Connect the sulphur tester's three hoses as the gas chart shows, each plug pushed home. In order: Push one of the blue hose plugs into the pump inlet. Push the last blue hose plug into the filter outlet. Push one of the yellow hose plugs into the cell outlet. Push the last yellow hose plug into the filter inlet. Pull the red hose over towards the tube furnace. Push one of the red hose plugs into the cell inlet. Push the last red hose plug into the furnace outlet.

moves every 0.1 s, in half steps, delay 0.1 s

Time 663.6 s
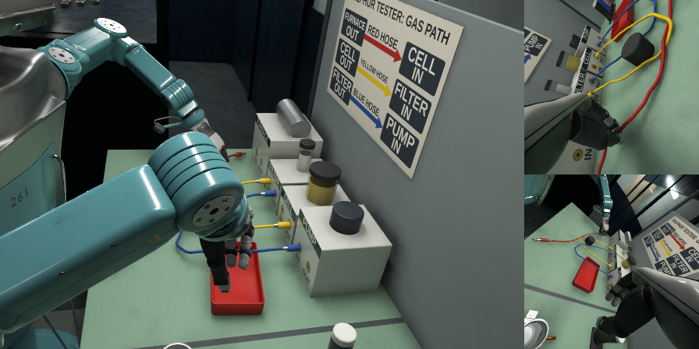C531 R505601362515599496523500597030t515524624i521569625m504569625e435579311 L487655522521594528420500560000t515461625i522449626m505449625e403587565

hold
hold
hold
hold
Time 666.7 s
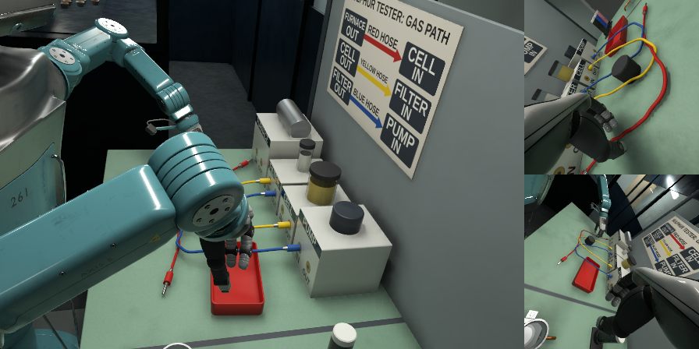C531 R505601362515599496523500597030t515524624i521569625m504569625e435579311 L481658513516597518424501565028t515475624i521432625m504432625e403587565

L500458496501510502500
L499448494500514500500
L499452494500514500500
L498460492500516500500
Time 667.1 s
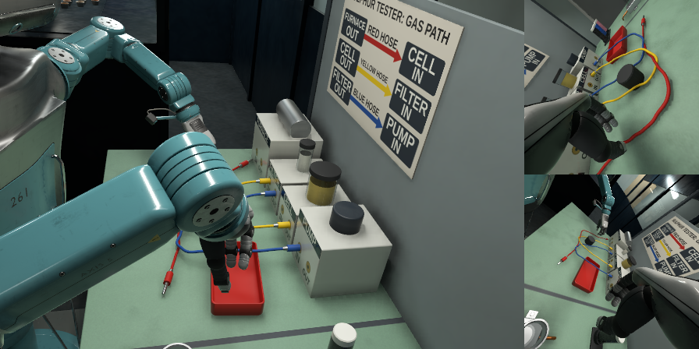C531 R505601362515599496523500597030t515524624i521569625m504569625e435579311 L481648512517597517430500571028t515475624i521432625m504432625e401585565

L497472488499518503500
L500480484499520503500
L499482479498522501500
L499480475500526500500
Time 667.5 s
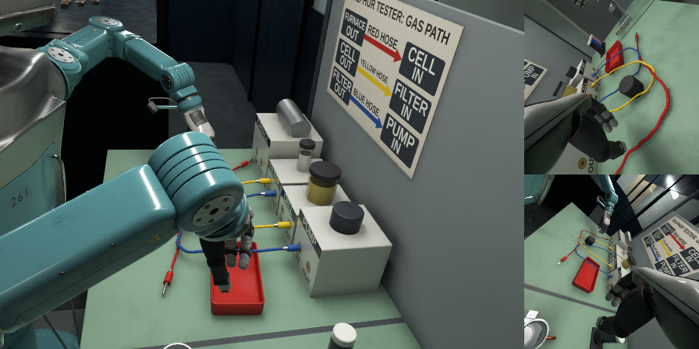C531 R505601362515599496523500597030t515524624i521569625m504569625e435579311 L481643509519597514441500581028t515475624i521432625m504432625e402585565

L497482472501528502500
L498484466499530503500
L499484461499530503500
L500484458499532503500
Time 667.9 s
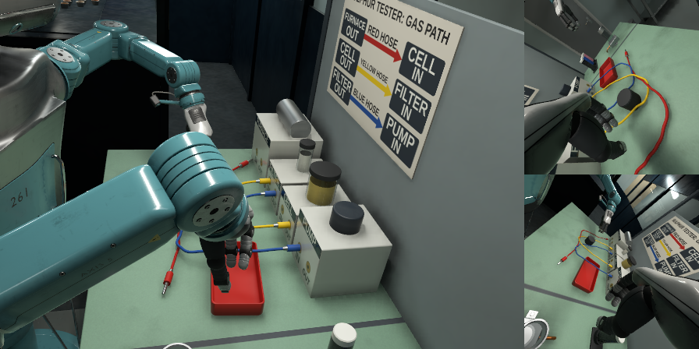C531 R505601362515599496523500597030t515524624i521569625m504569625e435579311 L480639502520598510459499591028t515475624i521432625m504432625e408588564

L498486454499534503500
L499490452498536501500
L499490449500536500500
L500490446501538502500
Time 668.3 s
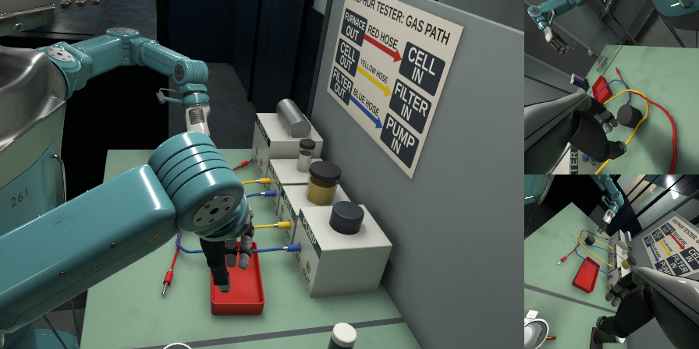C531 R505601362515599496523500597030t515524624i521569625m504569625e435579311 L480637491521598504484499599028t515475624i521432625m504432625e417591562

L499492444499538503500
L497494445499538503500e560512475
L497498448499538503500
L498498447499538503500
